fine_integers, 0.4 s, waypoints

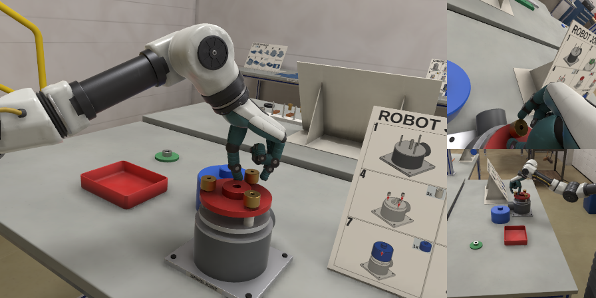R 566 -620 150, 1 1 -100, 83 -56 0, 19, tips 15 23 124, 15 71 126, 6 43 72, -10 41 62, -21 39 57. Base. Camera 79 -900 387, 77 54 -33, 60 -80 8
56578,-61987,15034,-27709,-14642,-188,1866,1538,2340,12425,1544,7074,12575,613,4339,7236,-1014,4110,6162,-2148,3949,5711,0,0,0

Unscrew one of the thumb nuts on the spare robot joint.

56584,-61992,14981,-30296,-7978,-202,1815,1545,2356,12435,1539,6958,12574,613,4339,7436,-1003,4100,6419,-2142,3946,5848,0,-3,2
